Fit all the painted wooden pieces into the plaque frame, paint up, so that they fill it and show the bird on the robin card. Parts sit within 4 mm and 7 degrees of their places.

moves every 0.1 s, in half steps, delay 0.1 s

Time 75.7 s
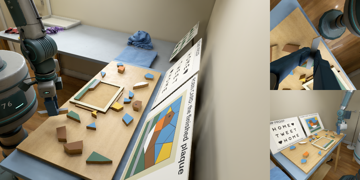C534 R433624381500600499479501598016e399472395

R522498539502560498500
R522498537502560500500
R520496535500558500500
R520496535500558500500
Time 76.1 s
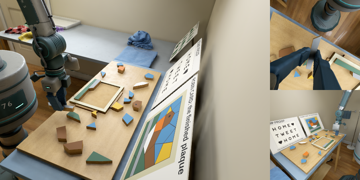C534 R437625388499600500517500598016e401472398

R518496536502558498500
R516498536502558498500
R516498536500558500500
R518498538500558500500
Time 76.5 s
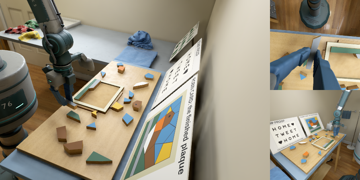C534 R441624396500600500557500582016e403473403

R520498539502558498500
R520500537502558498500
R520500537500558500500
R520498537500558500500
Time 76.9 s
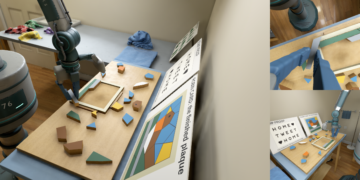C534 R446625404500600500586500551016e405474408

R520496537500558498500
R518496536502558498500
R517496532502556500500
R516498528502552500500
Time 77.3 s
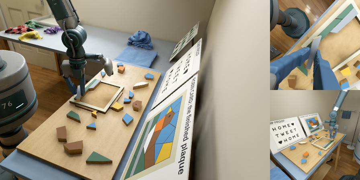C534 R451624412500600500600500506016e408475413

R516498526500544500500
R514496524500538498500
R511496521500532498500
R509498517500526500500
